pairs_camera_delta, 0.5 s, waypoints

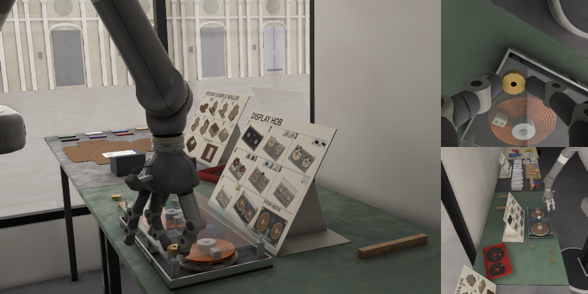R -87 178 951, 4 98 19, -76 -9 65, 23, tips 0 -25 175, 30 95 176, 0 21 177, -30 94 176. Base. Camera 1292, -4 -98 -19

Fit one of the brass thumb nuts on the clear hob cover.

position x=+0 y=+3 z=+1 rotation rx=+0.4 ry=+11.8 rz=+2.2 grip=-14 thumb thumb_x=+0 thumb_y=+9 thumb_z=-3 index index_x=+0 index_y=+0 index_z=+0 middle middle_x=+0 middle_y=-13 middle_z=-5 ring ring_x=+0 ring_y=+0 ring_z=+0 | base forward=+0 left=+0 turn_left=+0.0
